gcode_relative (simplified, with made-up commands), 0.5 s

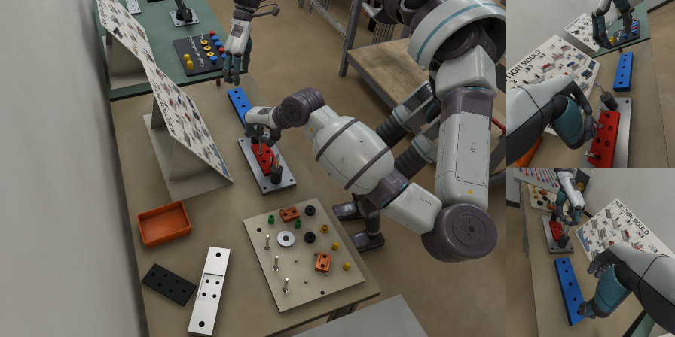R 612 -123 140, 1 -1 -100, 58 82 0, 71, tips 21 12 153, 34 103 155, 9 104 155. L 597 172 93, 6 -6 -100, -73 68 -9, 0, tips 24 -46 133, 27 -69 135, 9 -56 78. Base. Camera 756 941 885, -12 -64 -76, -98 18 0

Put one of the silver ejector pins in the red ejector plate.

T1 G91 G1 X0.0 Y0.0 Z0.0 A0.0 B0.0 C0.0 S71.3
T2 G91 G1 X0.5 Y-0.1 Z-3.8
T2 M100 (thumb) 0.0 2.3 1.5
T2 M100 (index) -0.1 -2.2 1.3
